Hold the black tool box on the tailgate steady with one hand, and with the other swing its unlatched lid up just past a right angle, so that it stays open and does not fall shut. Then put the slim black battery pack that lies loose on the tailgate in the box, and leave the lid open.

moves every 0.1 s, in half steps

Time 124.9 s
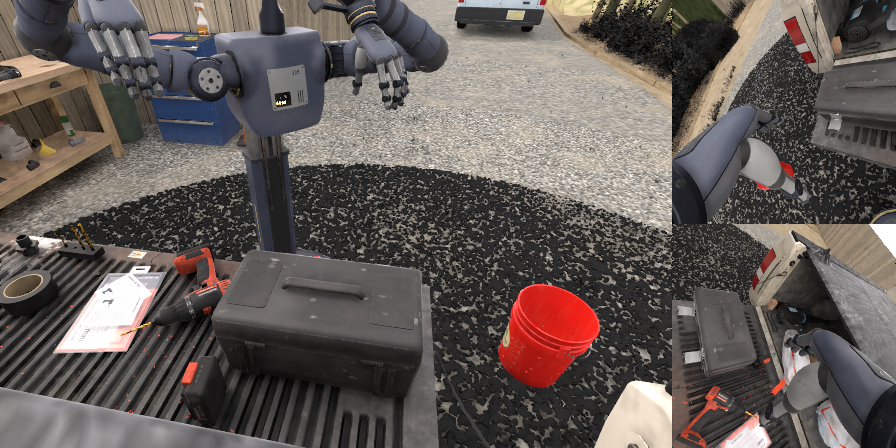C537 R422539391500600500557500418096t515488623i521606624m504606625r487607622l472604602e349531447 L519558437500600500443500582096t515512623i521394624m504394625r487393622l472396602e563548499

hold
R500504500 L500504500
R500516500e500516500 L500516500e500516500
R500532500e500532500 L500532500e500534500
R500546500e498546500 L500546500e500544500
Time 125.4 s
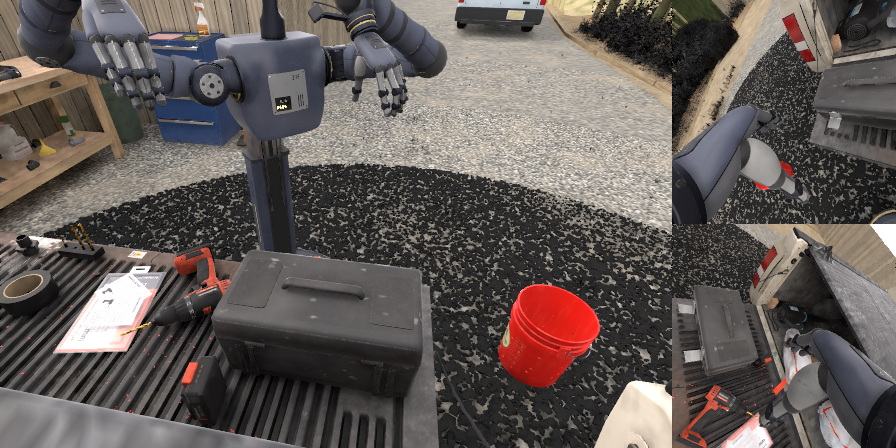C537 R422544391500600500557500418096t515488623i521606624m504606625r487607622l472604602e348534447 L519563437500600500443500582096t515512623i521394624m504394625r487393622l472396602e563552499

R500552500e498550498 L500552500e502548502
R500550502e498548498 L500550500e502548502
R500542502e500542500 L500542500e500542500
R500538500e500540500 L500540502e500542500
R500540500e500540500 L500540502e500542500
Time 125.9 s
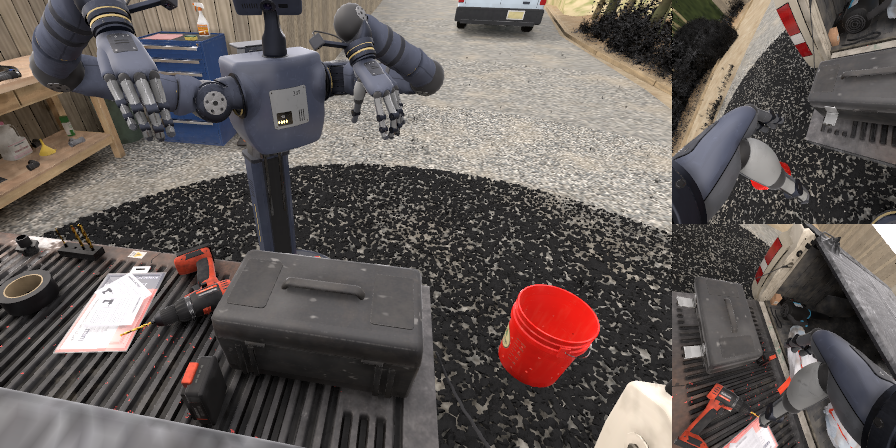C537 R422556392500600500557500418096t515488623i521606624m504606625r487607622l472604602e348547447 L519576437500600500443500582096t515512623i521394624m504394625r487393622l472396602e563564499

R500538500e500538500 L500538500e500538500
R500536500e502536500 L500536500e500536500
R500530500e502532502 L500530500e498534500
R500518502e504522502 L500518502e498524500
R500506502
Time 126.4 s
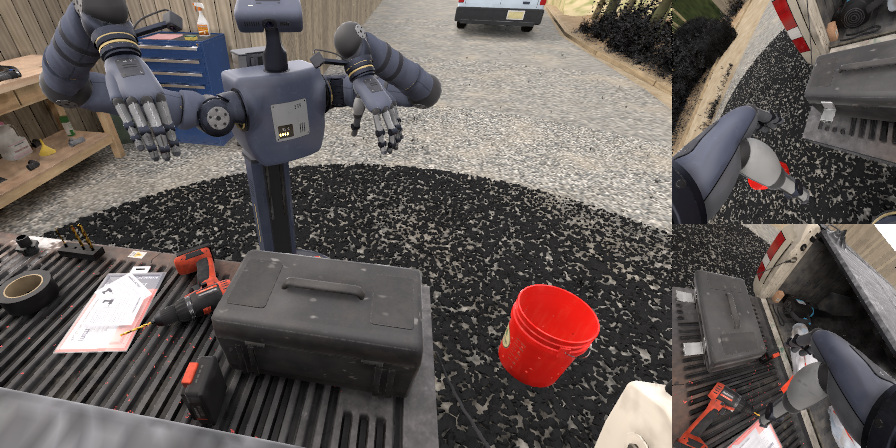C537 R422564391500600500557500418096t515488623i521606624m504606625r487607622l472604602e348555447 L519583437500600500443500582096t515512623i521394624m504394625r487393622l472396602e563573499

hold
L500500500
hold
hold
R502500500
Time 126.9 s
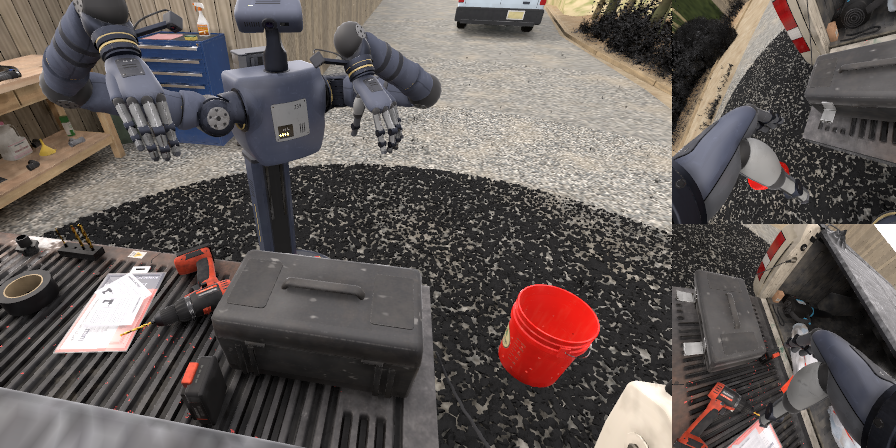C537 R422564391500600500557500418096t515488623i521606624m504606625r487607622l472604602e348556447 L519583437500600500443500582096t515512623i521394624m504394625r487393622l472396602e563573499

Re499486512
Re498478520
R500502502t500504501i500496501m500495500r500495500l500497502e498482518
R500514500t500509501i500490501m500494500r500492500l500494503e495500509
R500532500t500509502i500496501m500497500r500494500l500496502
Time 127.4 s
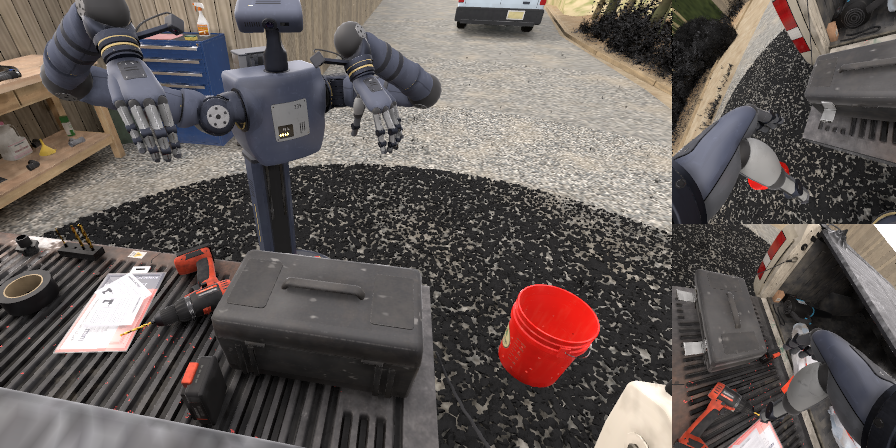C537 R422566392500600500557500418090t515494624i521598626m504601625r488601622l472600605e348553450 L519583437500600500443500582096t515512623i521394624m504394625r487393622l472396602e563573499

R498556498t500504500i500497500m500497500
R498578498t500504500i500496500m500495500r500495500l500500501
R498596500i500496500l500496502
R500602500t500502500i500497500m500495500l500499501
R502592498t500511501i500496501l500497501
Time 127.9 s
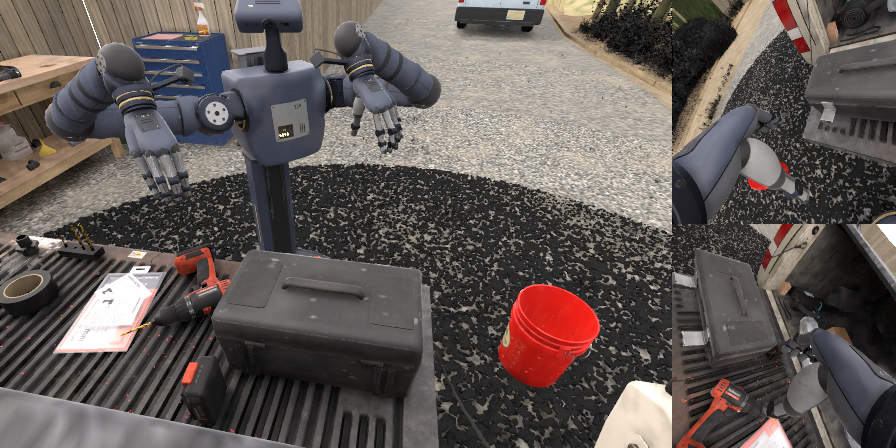C537 R421588391500600500557500418080t515500625i521594626m504596625r488595622l472596607e344575444 L519583437500600500443500582096t515512623i521394624m504394625r487393622l472396602e563573499

R506578495500498502500t501521500i500490501m500495500e538662440
R507572489498494502500t500498500i500501500m500499500e537626466
R504570477498490502500l500502499
R508558463496482500500i500506499
R512542442492474501500m500501500
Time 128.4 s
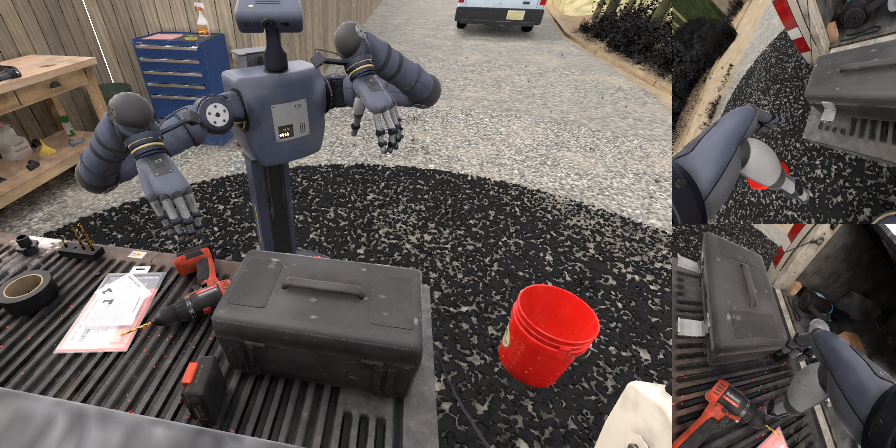C537 R424606385500600498566498425079t515500625i521594626m504594625r488595622l473592608e352606435 L519583437500600500443500582096t515512623i521394624m504394625r487393622l472396602e563573499

R516532428490468503500e522514482
R518524422490466501500e533516472
R522520419490464501500
R520520419490464501500
R520518419488464499500
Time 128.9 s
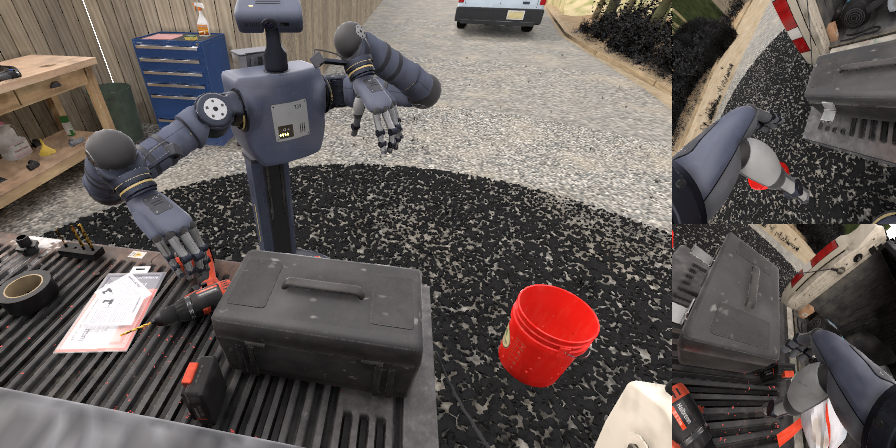C537 R429613363501599490586494450080t515499625i521594626m504594625r488595622l473593608e361609428 L519583437500600500443500582096t515512623i521394624m504394625r487393622l472396602e563573499

R520520419488466499500
R520522421490466501500
R518526424490466501500
R518530426490468501500
R517540430490474501500
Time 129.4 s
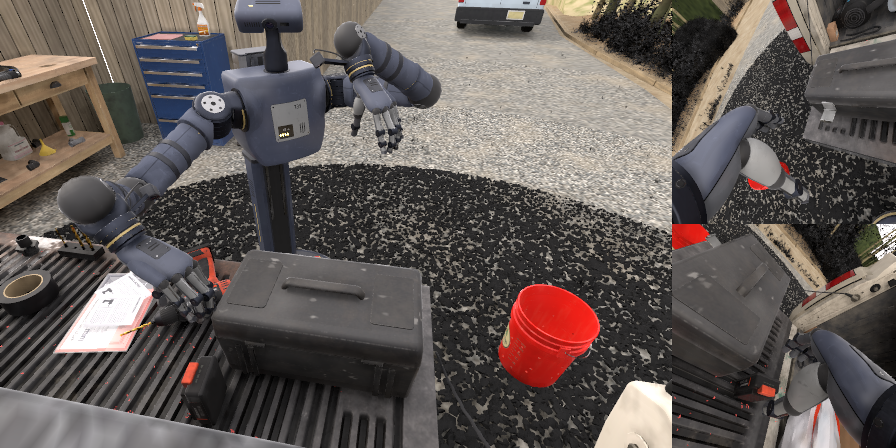C537 R434620342505598482597492479080t515499625i521594626m504594625r488595622l473593608e379611418 L519583437500600500443500582096t515512623i521394624m504394625r487393622l472396602e563573499

R514548438492478501500
R512550446494482501500
R509544457494486501500
R507532471496492500500
R502518484498496500500
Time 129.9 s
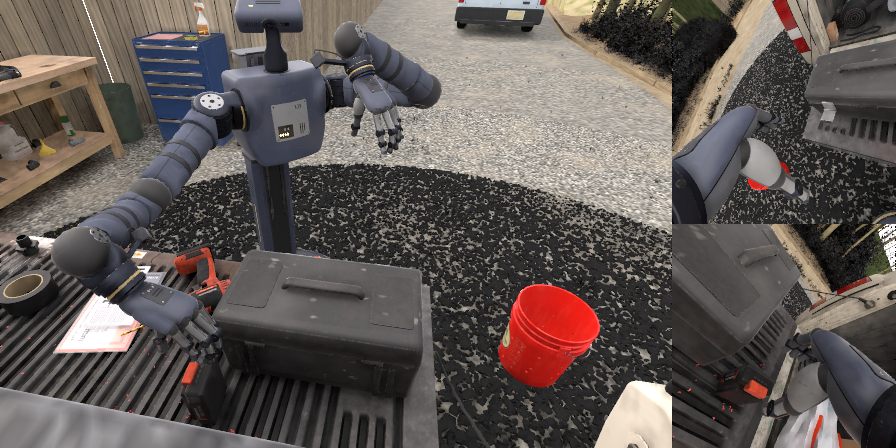C537 R437631331507598479599491492080t515499625i521594626m504594625r488595622l473593608e392608412 L519583437500600500443500582096t515512623i521394624m504394625r487393622l472396602e563573499

R501506492498498500500
R500502498
hold
hold
R500510502r500497500l499501500
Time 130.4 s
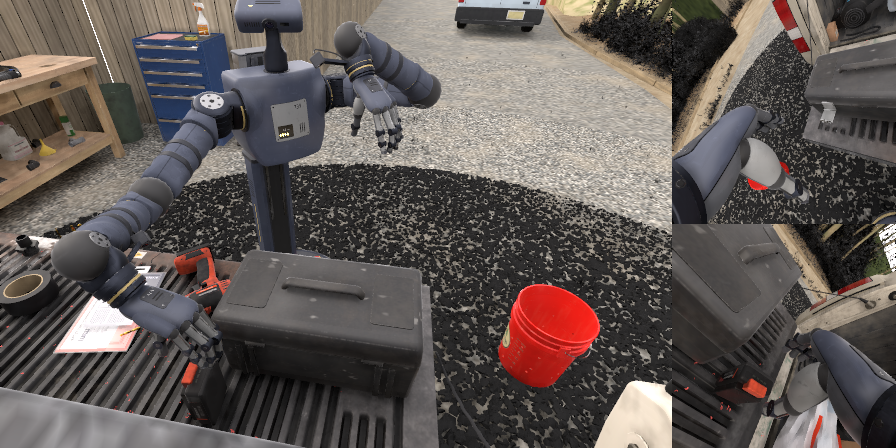C537 R437632330507597479599491493080t515499625i521594626m504594625r488595622l473593608e393608412 L519583437500600500443500582096t515512623i521394624m504394625r487393622l472396602e563573499

R498524502t500506500i500496500m500498500
R498544504500498500500t500501500i500497500r500498500
R496560504t500506500i500497500m500497500
R498566504500498500500t500516500i500491501m500494500
R498562502t500503500i500498500m500499500
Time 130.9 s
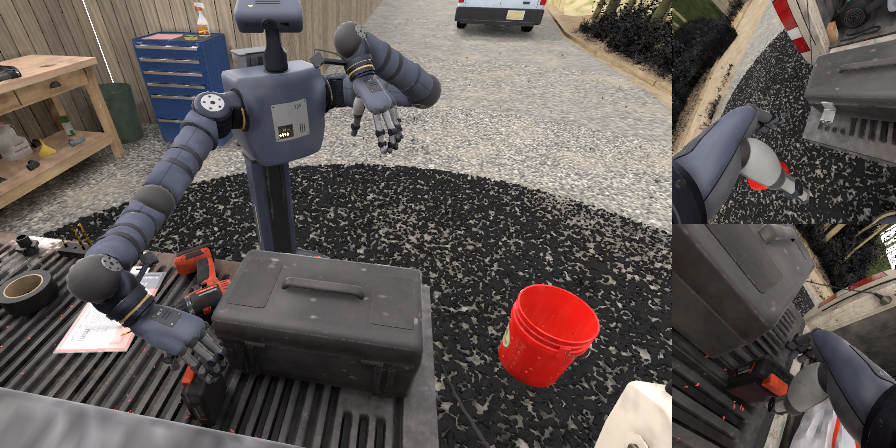C537 R436646331507597479599491494062t515511625i521587626m504589625r488592622l472593608e392614414 L519583437500600500443500582096t515512623i521394624m504394625r487393622l472396602e563573499

R500554502t500495499i500502499m500501500
R500546502i500506499
R500532500
R500520500i500501500
R500508500
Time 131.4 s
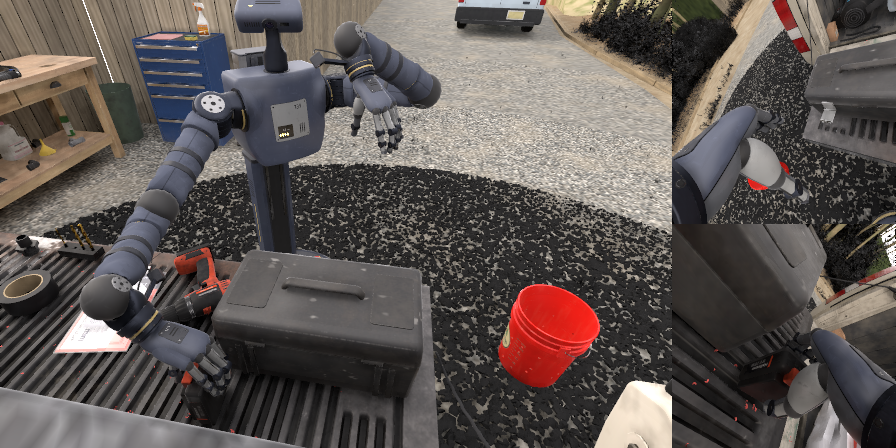C537 R436655331507597479599491494074t515502624i521592625m504591625r488592622l472593608e393618415 L519583437500600500443500582096t515512623i521394624m504394625r487393622l472396602e563573499

R500502500
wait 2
Rt500506500i500495500m500496500r500496500l500496501
Ri500494500m500495500r500495500
Rt500506500i500494500m500495500r500495500l500495501
Rt500506500i500494500m500495500r500495500l500493500
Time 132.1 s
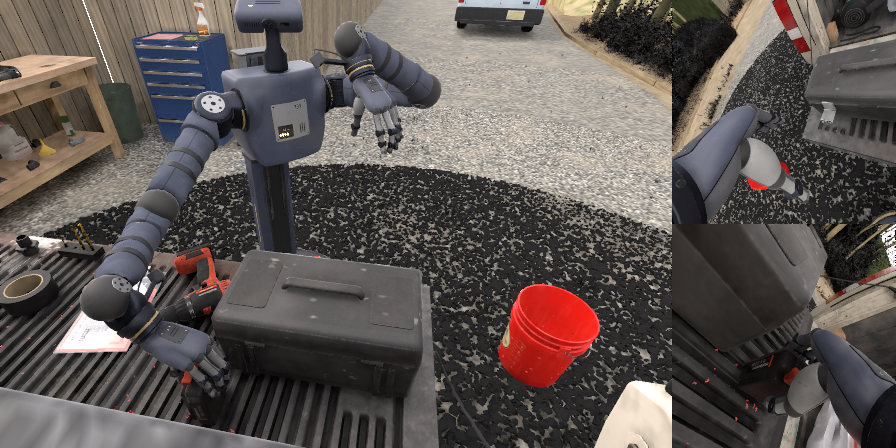C537 R436655331507597479599492495064t515507624i521586625m504587625r488588622l472589609e393618415 L519583437500600500443500582096t515512623i521394624m504394625r487393622l472396602e563573499

Rt500505500i500494500m500495500r500495500
Rt500505500i500495500m500495500r500495500l500495500
Rt500504500i500495500m500495500r500495500l500494500
Rt500504500i500495500m500495500r500495500l500494500
Rt500504500i500495500m500495500r500495500l500494500
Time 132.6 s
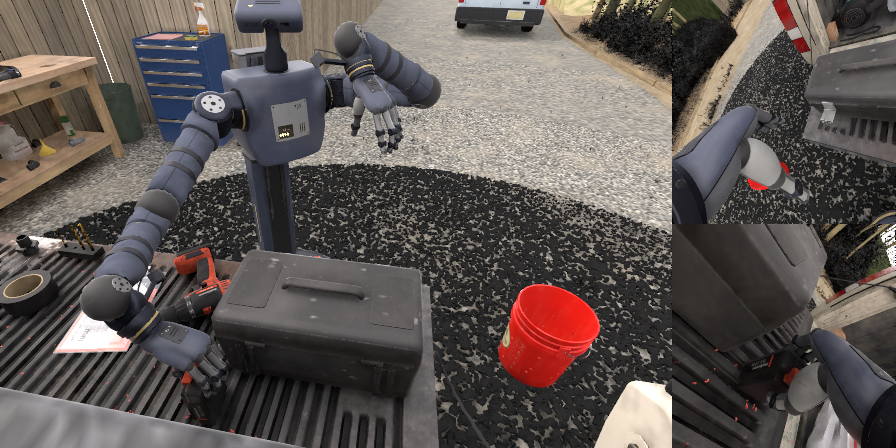C537 R436655331507597479599491495049t515514624i521578625m504579625r488580622l472579609e393618415 L519583437500600500443500582096t515512623i521394624m504394625r487393622l472396602e563573499

Rt500504500i500495500m500495500r500495500l500499500
Rt500504500i500495500m500495500r500495500
Rt500499500i500501500m500495500r500495500
Rt500505500i500498500m500499500r500494500l500499500
Rt501518497i500492499m500497499r500498500
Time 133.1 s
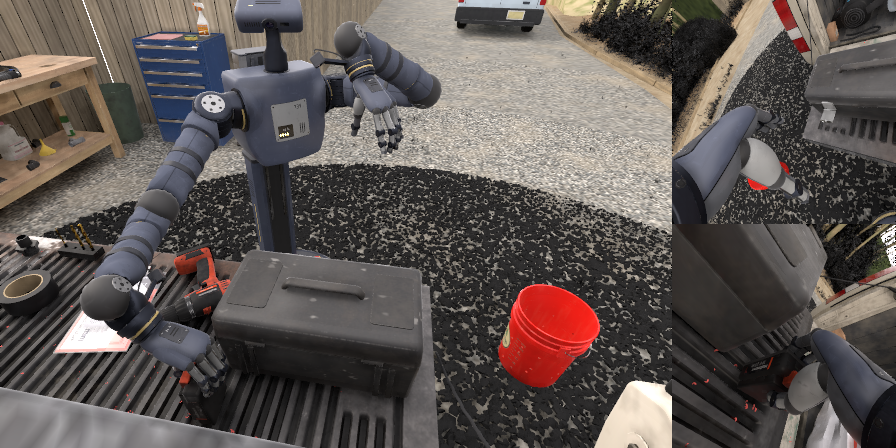C537 R436655331507597479599491495044t515515624i521575625m504574626r488574622l472577609e393618415 L519583437500600500443500582096t515512623i521394624m504394625r487393622l472396602e563573499

Rt502530493i500485497m500495498r500497499l500498500
Rt502532491i500485496m500492497r500495499l500497500
Rt502532491i499482496m500490497r500495499
hold
R502494500l501498500
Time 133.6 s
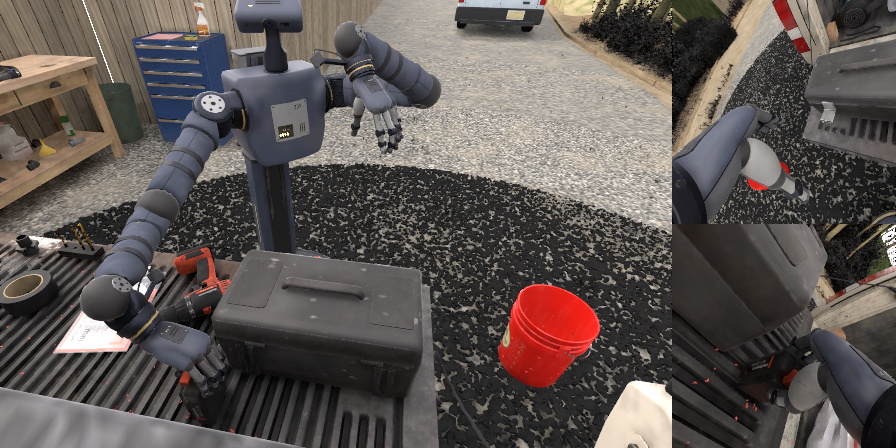C537 R436655331507597479600492495040t515518624i521573625m504574625r487574622l472575609e393618415 L519583437500600500443500582096t515512623i521394624m504394625r487393622l472396602e563573499

R500486500l501498500
R498476500500504498500
R492468503498510498500
R485470506498518498500
R479472508500526500500
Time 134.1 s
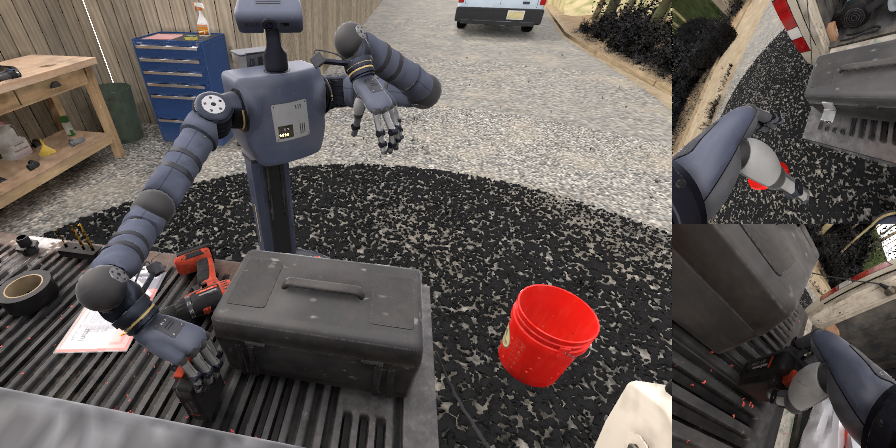C537 R435650331506597478599491488040t516518624i520573625m504574625r487574622l472574609e389618417 L519583437500600500443500582096t515512623i521394624m504394625r487393622l472396602e563573499

R475478509500530500500
R473482507500534500500
R473486509500536500500
R473486509500536498500
R473488513500534500500t500532491r501495499l499499500e452500525
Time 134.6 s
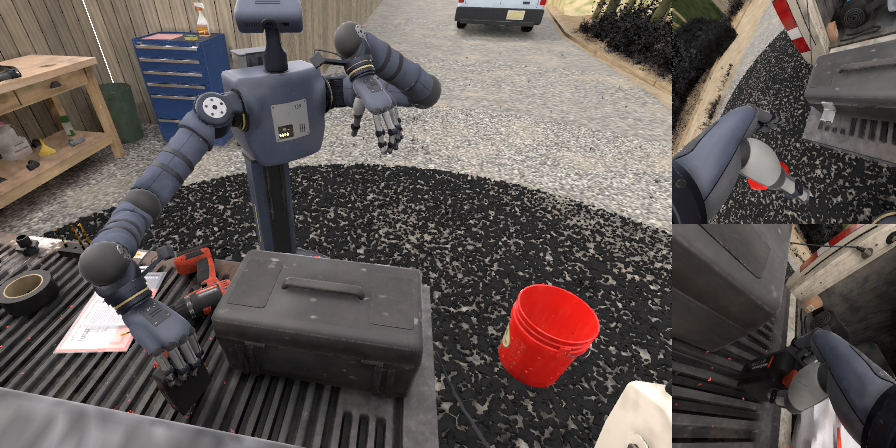C537 R427647333499597478590491458040t516518624i520573625m504574625r487574622l473574609e377621423 L519583437500600500443500582096t515512623i521394624m504394625r487393622l472396602e563573499

R473492515500534500500e452496525
R474500519500536500500
R474504523500536500500
R474506525500534500500
R476506525500534500500t499532490l501498500
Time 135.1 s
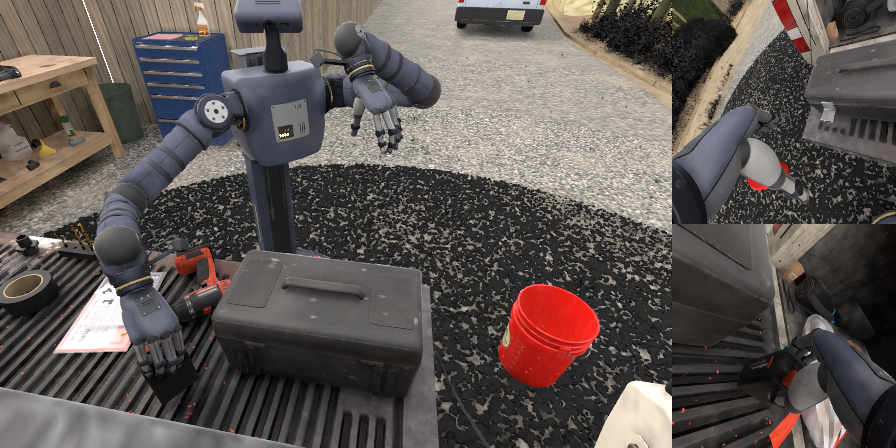C537 R420648338492597479572491431040t516518624i520573625m504573625r488573622l472574609e366621429 L519583437500600500443500582096t515512623i521394624m504394625r487393622l472396602e563573499

R478510524500534500500
R478512522498532500500
R484516518500526500500
R487518513500518500500
R493520509500510502500
